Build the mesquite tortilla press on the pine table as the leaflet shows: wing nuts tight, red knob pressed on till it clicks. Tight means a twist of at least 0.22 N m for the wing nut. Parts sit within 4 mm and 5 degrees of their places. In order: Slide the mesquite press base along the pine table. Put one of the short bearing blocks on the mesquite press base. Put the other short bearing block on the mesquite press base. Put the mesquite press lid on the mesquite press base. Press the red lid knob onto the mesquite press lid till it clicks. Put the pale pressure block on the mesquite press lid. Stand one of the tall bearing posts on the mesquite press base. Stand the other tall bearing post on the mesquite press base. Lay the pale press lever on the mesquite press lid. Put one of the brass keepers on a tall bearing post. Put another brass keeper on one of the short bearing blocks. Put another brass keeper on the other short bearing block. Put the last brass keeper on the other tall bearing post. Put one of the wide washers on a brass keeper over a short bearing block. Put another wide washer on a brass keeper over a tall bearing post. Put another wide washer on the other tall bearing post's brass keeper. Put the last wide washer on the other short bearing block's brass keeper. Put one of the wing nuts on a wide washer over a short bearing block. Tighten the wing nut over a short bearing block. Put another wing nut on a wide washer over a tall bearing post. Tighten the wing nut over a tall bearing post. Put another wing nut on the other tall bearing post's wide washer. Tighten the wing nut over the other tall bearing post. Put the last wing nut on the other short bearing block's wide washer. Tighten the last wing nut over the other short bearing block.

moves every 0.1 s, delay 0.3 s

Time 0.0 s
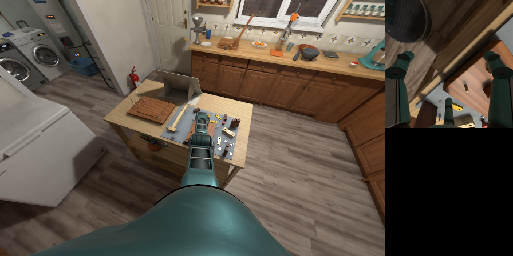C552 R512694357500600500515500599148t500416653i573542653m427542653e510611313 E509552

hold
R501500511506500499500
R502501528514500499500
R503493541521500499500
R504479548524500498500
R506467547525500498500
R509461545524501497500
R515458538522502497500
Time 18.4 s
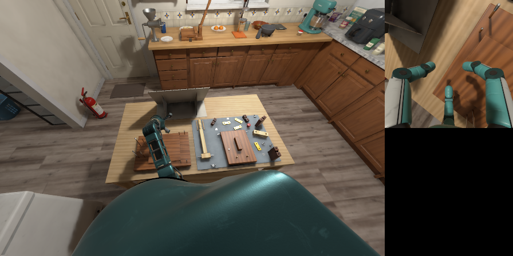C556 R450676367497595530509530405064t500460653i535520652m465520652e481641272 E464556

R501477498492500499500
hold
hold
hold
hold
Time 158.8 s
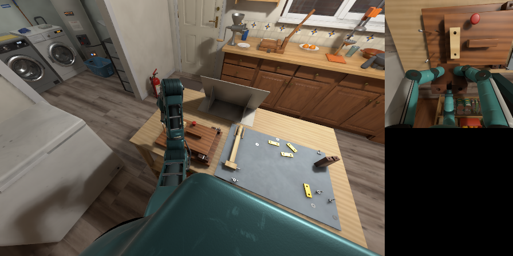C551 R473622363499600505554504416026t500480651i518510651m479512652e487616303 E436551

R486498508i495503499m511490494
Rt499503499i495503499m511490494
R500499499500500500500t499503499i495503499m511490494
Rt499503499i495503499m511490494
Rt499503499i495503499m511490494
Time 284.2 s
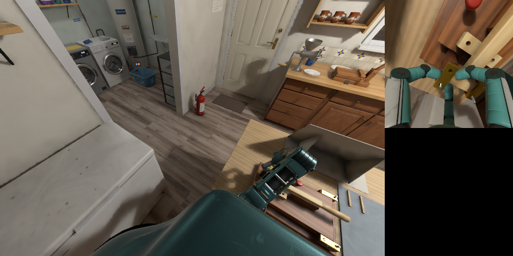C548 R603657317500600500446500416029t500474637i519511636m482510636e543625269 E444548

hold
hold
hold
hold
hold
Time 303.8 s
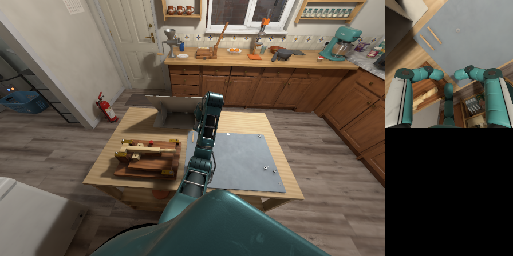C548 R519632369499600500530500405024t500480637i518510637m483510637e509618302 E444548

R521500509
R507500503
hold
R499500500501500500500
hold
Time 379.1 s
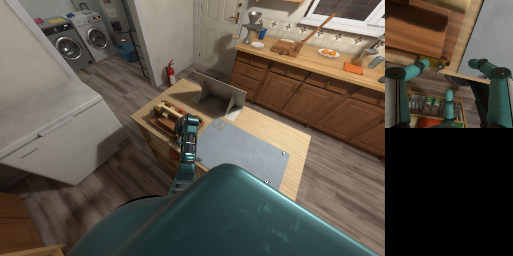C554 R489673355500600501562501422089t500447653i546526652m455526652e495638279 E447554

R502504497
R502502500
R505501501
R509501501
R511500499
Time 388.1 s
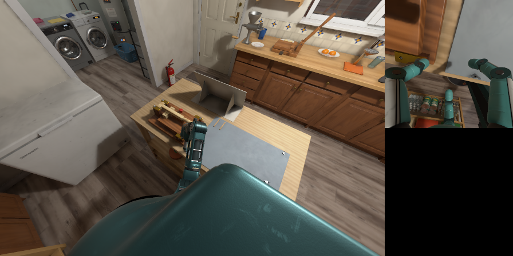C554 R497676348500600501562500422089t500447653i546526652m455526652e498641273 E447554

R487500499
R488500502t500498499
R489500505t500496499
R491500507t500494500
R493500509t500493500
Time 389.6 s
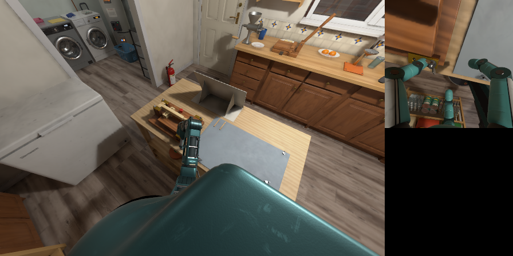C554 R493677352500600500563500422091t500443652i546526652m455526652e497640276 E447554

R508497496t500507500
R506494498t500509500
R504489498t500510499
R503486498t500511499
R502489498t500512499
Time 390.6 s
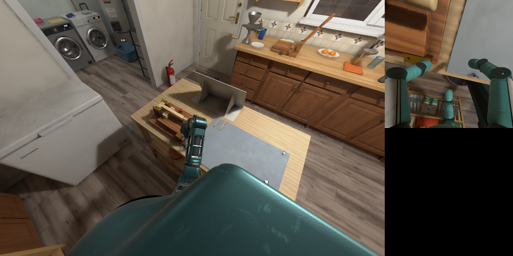C554 R497672351500600501562500422085t500453652i546526652m455526652e499639277 E447554

R494500504500491500500t500507500i495497500m505497500
R488500508500481500500t500512495i490494496m510494496
R484500512500474500500t500512493i490494495m511494494
R483500513500472500500t500510489i490494490m510494489
R483500513500471500500t500512489i489494488m511494488
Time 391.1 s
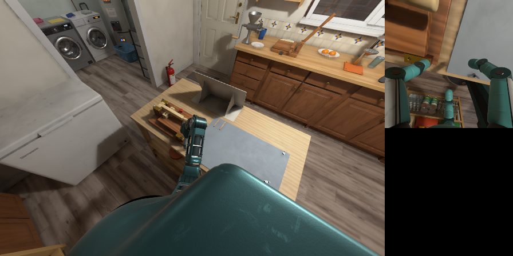C554 R497672352500600500565500424086t500449652i545526652m455526652e499639278 E447554

R484500512500472500500i492495492m507496493
R486501510500475500500t500506500i493496499m506496499
R488504508500480501500t500493506i501500498m499500498
R493510505500488501500t500496500i499500497m501500497
R498515502t500499496
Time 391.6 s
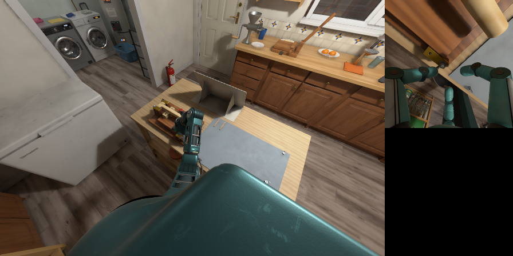C554 R488672358500600500593500464046t500470638i528516639m473516639e498632288 E447554

R500518500t500505495i498499499m502499499
R500517499i495497498m504497498
R500511499t500510495i486492492m514492492
R500504500t500502499i500500501m500500501
hold
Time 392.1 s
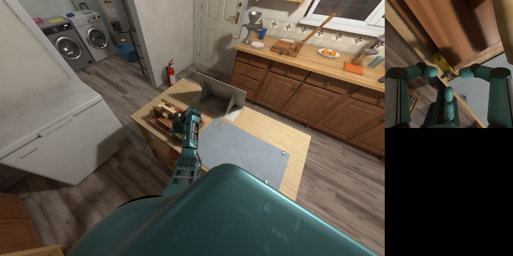C554 R485678360500600500599500483044t500468637i525515636m475515636e497629292 E447554

Rt500497502i507504504m493504504
Rt500501501i498499501m502499501
Rt500505500
Rt500506500i496497500
Rt500505500i496497500m504498500
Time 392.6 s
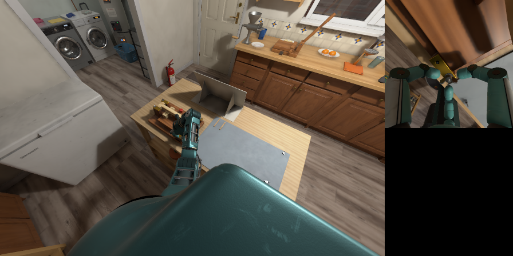C554 R485681360500600500598500483037t500472636i523513636m477513636e497630292 E447554

Rt500503500i496497500m504498500
Rt500503500i496497500m504498500
Rt500503500i496497500m504498500
Rt500504500i496497500m504498500
Rt500504500i495497500m504498500
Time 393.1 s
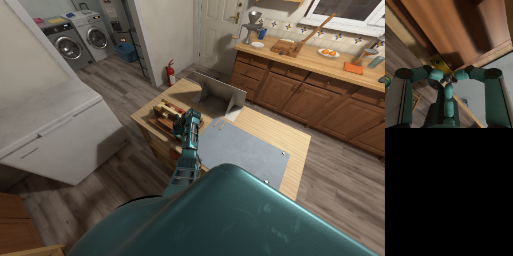C554 R485681360500600500598500483024t500479636i517510637m482510636e497630292 E447554

Rt500504500i495497499m504498500
Rt500504500i495497499m500500499
Rt500504500i494497499m500500499
Rt500504500
Rt500499500i494496499
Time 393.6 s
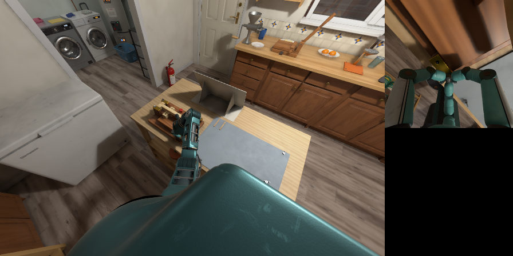C554 R485680360500600500598500483013t500484636i512507638m487508637e497630292 E447554

Ri494496498
Rt500503498i494496495m505497497
Rt500511493i487492487m512493491
Rt500515489i480489480m519489484
Rt500515489i479488478m520488483
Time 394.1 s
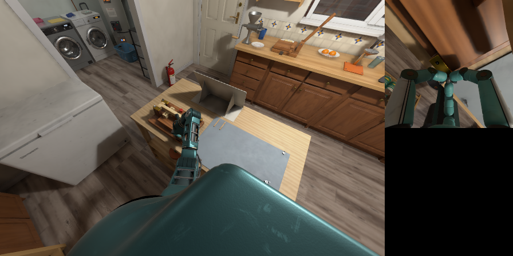C554 R485680361500600501598500483011t500486637i509505639m486508637e497630292 E447554

R500500498500501500500
R500500498500507500500
R500500498500515500500i479488478
R500500498500525500500
R500500498500532500500
R499500498500536500500
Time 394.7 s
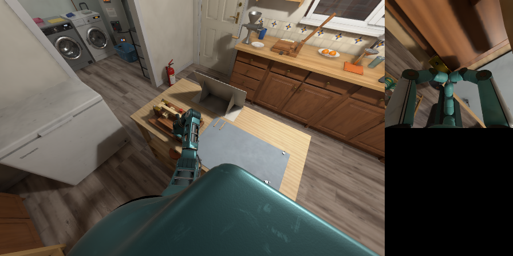C554 R485681360500600500597501477008t500488636i509505638m486508636e497630291 E447554

R499500498500537500500
R499500498500534500500
R498500498500530499500
R498500499500526499500
R498500499500523500500
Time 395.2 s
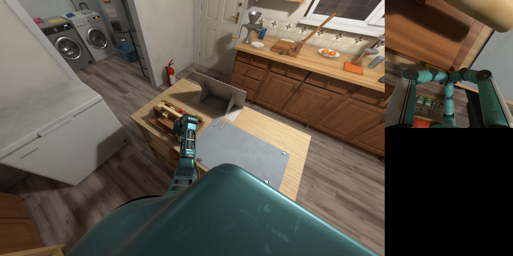C554 R485681360500600500569500428008t500489636i508505638m486508636e495635284 E447554

R498500499501520500500
R498500499501517500500
R498500499500512500500
R498500499500507500500
hold
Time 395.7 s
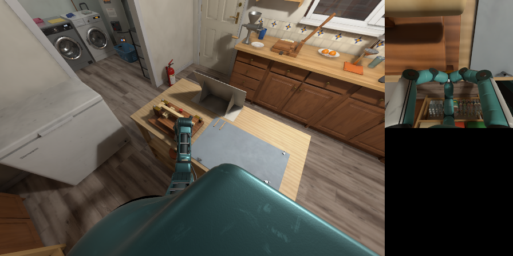C554 R485681360500600500535500406008t500489636i509505638m486508636e492638280 E447554

hold
Rt500511493i483491484m516491488
Rt500504497i493497495m506497496
Rt500499500i501500500m500500501
Rt500498500m499501500
R497500499t500497500i502501500m498501500
Rt500497500i502501500m498501500
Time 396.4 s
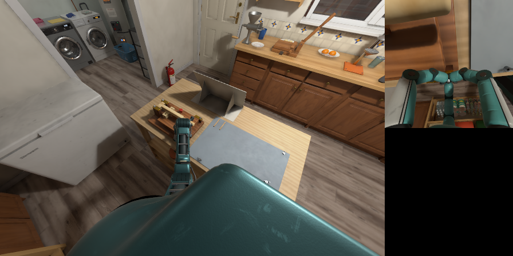C554 R485681360500600500527501404008t500489636i509505638m486508636e491638279 E447554

Rt500494500i506503499m495503500
Rt500489501i513508498m491505500
Rt500487501i517510497m489506500
Ri515509497m493504500
Ri506504499m498501500
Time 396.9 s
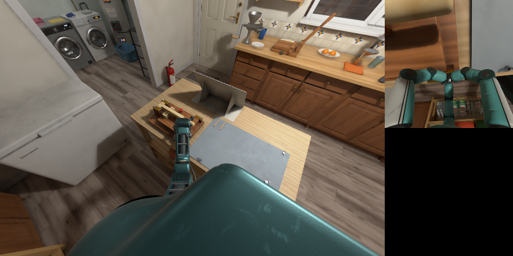C554 R485680360500600501527501404016t500485636i512507638m483510636e491638279 E447554

Ri499499501
Ri496498501
hold
Ri498499500
hold
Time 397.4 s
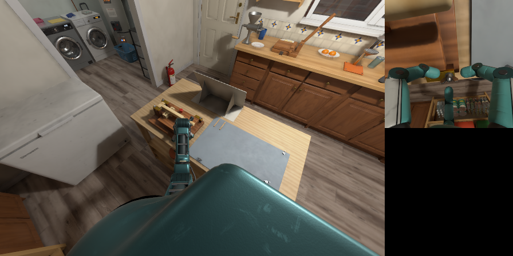C554 R485681360500600500527500404043t500472637i528516636m475515636e491638279 E447554

R500500500500499500500
R500500500500494500500
R500499500500486500500
R500499500500475500500
R500500500500466500500
R500501500500459500500
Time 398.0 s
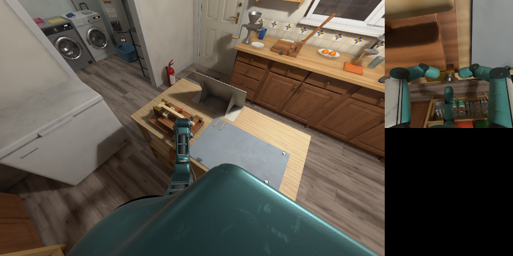C554 R485681360500600500530500405041t500472637i525514636m475514636e492638279 E447554

R500500500500454500500
R501499501500455500500
R500499501500460500500
R500500500500467500500
R500500500500474501500
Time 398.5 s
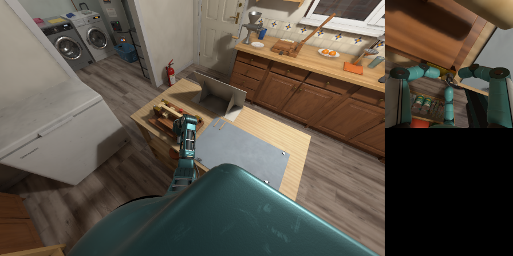C554 R485681360500600500580500439041t500472637i525514636m475514636e495635284 E447554

R500500500500484501500
hold
hold
hold
Rt500505500i496498500m504498500
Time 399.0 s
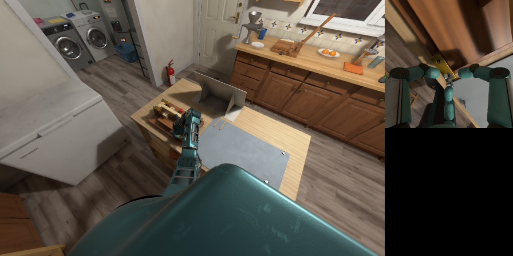C554 R485681360499600501599501489041t500472637i525514636m475514636e497629292 E447554

hold
Ri496498500m504498500
Rt500503500i496498500m504498500
Rt500503500i496498500m504498500
Rt500503500i496498500m504498500
Rt500503500i496498500m504498500
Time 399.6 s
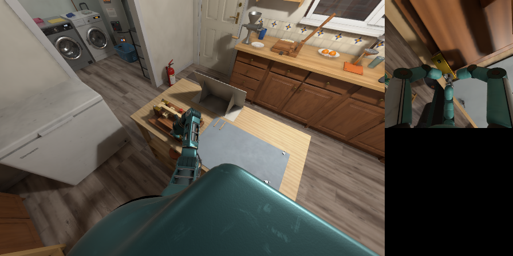C554 R485681360499600501599501490032t500476637i521512636m479512636e497629293 E447554

Rt500504500i496498500m504498500
Rt500504500i496498500m504498500
Rt500499500i496498500m499500500
Ri496498500m499501500
Ri496498500
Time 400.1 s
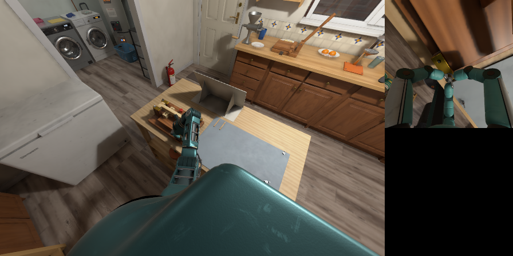C554 R485681360499600501599501490021t500480637i516509636m484509636e497629293 E447554

Ri496498500
Rt500502499i499500499m501499499
Rt500508496i493496494m509495495
R500500500500503500500t500513492i486492487m516491488
R500499500500510500500t500513491i484490485m517490486
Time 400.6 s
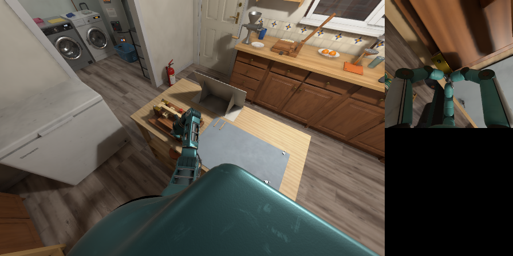C554 R485681360499600501599501490018t500480637i511506637m483510637e497629292 E447554

R500499500500519500500t500510493i486492488m515491488
R501499501500529499500t500511493i483490486m515491488
R501499501500534500500t500512491i480488483m514492488
R501499501500534500500t500512490i479488481m515492487
R501499501500531501500
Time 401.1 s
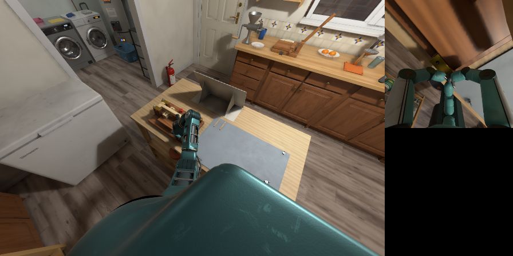C554 R485681360500600501596500472012t500484635i512507636m488507635e497631290 E447554

R501499500500527501500
R501499500500524500500i480488481
R501499500500521500500
R501499500500517501500
R501499500500513501500
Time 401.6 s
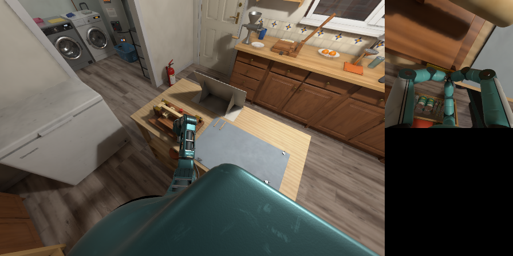C554 R485681360500600500568500427012t500485635i512507636m488507635e495636283 E447554

R501499500500509500500i480488482m515492488
hold
hold
Rt500510493i484490487m511494492
Rt500503497i494496496m504498497
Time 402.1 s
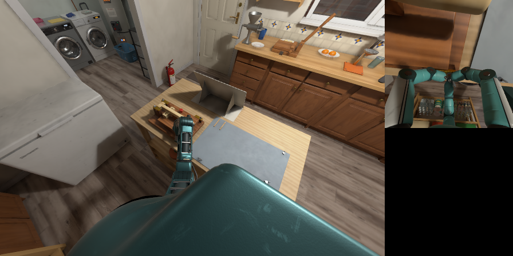C554 R485681360501600500550500413012t500485635i512507636m488507635e493637280 E447554

Rt500499500i500500501m499500500
Rt500498500i501501500m499501500
Rt500498500i501501500m498501500
Rt500498499i502501499m497502500
Rt500495499i506504499m494503500
Rt500492500i508504499m493504501
Rt500492501i506503500
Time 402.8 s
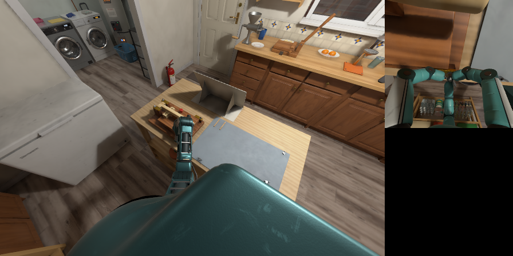C554 R485680360500600500549500413015t500482636i514508637m488507635e493637281 E447554

Rt500497501m496502502
Rt500501500m498501501
Rt500502500
hold
R500496500
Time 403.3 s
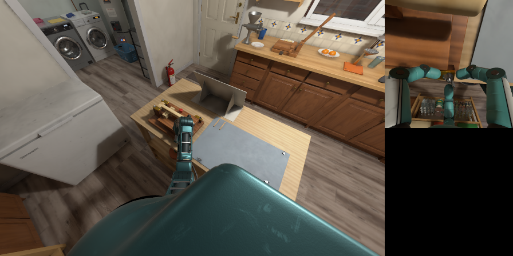C554 R485680360500600500549500413032t500473636i521512636m480511636e493637280 E447554

R500490499
R500480500
R500474500
R500470500
R500472500
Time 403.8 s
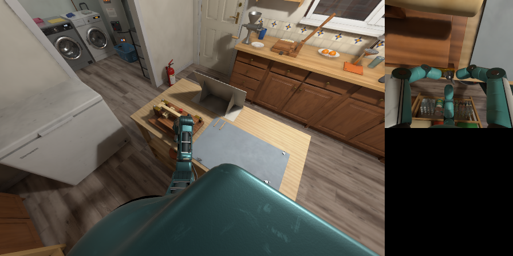C554 R485678360500600500549500413032t500475636i521512636m479512636e493637281 E447554

R500482500
R500492500
hold
hold
R510501492500501500500
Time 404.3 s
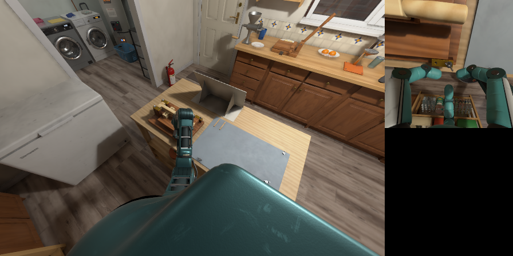C554 R485666360500600500549500413032t500475636i521512636m479512636e493635284 E447554

R522501483
R532503472500502500500
R537504465500503500500
R538507461500503500500
R536510459499503500500
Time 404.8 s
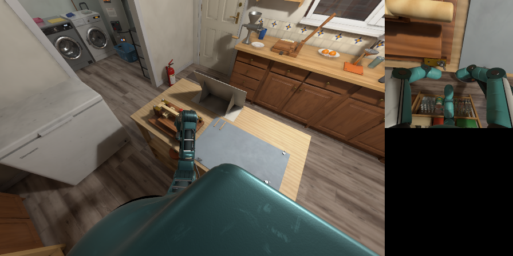C554 R491666356500600501548500412032t500475636i521512636m479512636e495637282 E447554

R533516459499503500500
R528521462499503500500
R519525472
R511525483
R505517493500501500500
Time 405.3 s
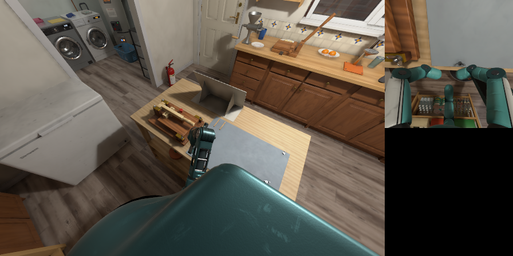C554 R509671335500600501543501410032t500475636i521512636m479512636e500644265 E447554

hold
R500501500
hold
R500502500
R500515500499500499500
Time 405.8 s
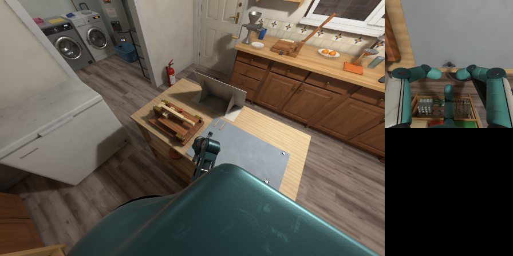C554 R514679329499600501541501409032t500475636i521512636m479512636e499647256 E447554

R500529500
R500536500
R500533500
R500525500
R500515500
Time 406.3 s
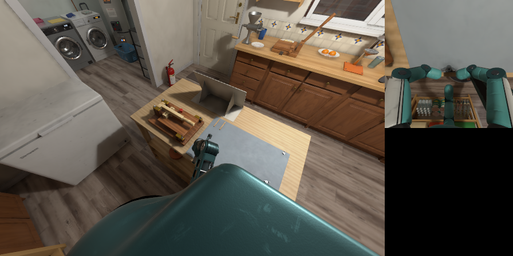C554 R514687329500600499541499409032t500475636i521512636m479512636e499647254 E447554

R500507500
hold
hold
Rt500505500i496498500m504498500
hold
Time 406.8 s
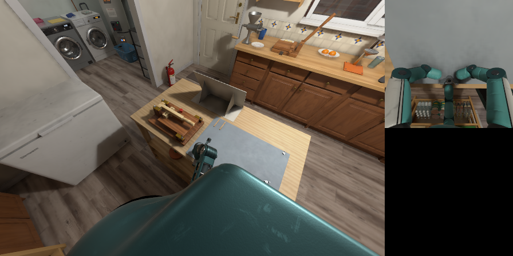C554 R514697329500600500541500409032t500475636i521512636m479512636e498647252 E447554

Rm504498500
Rt500503501i496498501m499500500
R500501500t500503501
Rt500503501i496498501
Rt500503500i496498500
Rt500503500i496498500
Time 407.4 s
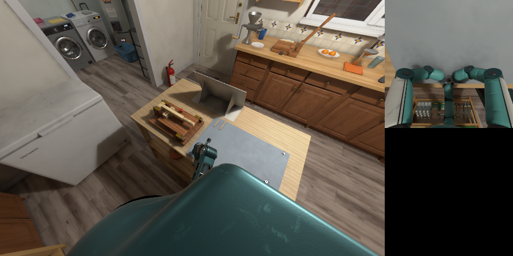C554 R514697329500600500541500409024t500481636i517510636m481511637e498647252 E447554

Rt500504500i496498500
Ri496498501
Rt500503501i496498501
Rt500503501i496498501
Rt500504500i496498500
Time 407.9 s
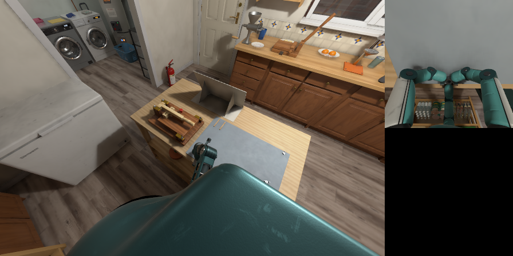C554 R514697329500600500541500409017t500486636i511506636m480512637e498647252 E447554

Rt500504500i496498500
R499499500t500504500
R500495500t500504500
R500487500t500501498i498499498m503498498
R500476500t500504497i494497496m506496497
